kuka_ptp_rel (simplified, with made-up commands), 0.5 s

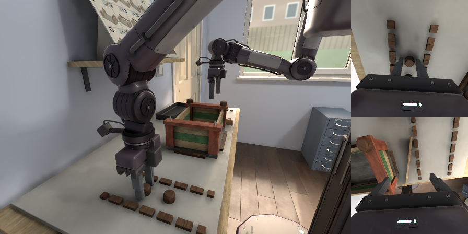R joints 3 -8 -14 104 -20 -110 33, 436 -80 153, 0 0 -100, 0 -100 0, 110. L joints 64 58 -100 65 -55 0 103, 466 458 29, 0 0 -100, 9 -100 0, 34. Torso joints 946. Camera 251 702 323, 43 -83 -34, -89 -45 -3

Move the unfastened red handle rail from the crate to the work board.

R: PTP_REL {A1 -0.04, A2 0.01, A3 0.00, A4 0.05, A5 0.00, A6 0.00, A7 0.00}
L: PTP_REL {A1 0.78, A2 1.09, A3 0.47, A4 1.81, A5 -1.11, A6 -0.60, A7 0.40}
L: GRIP(39.8)
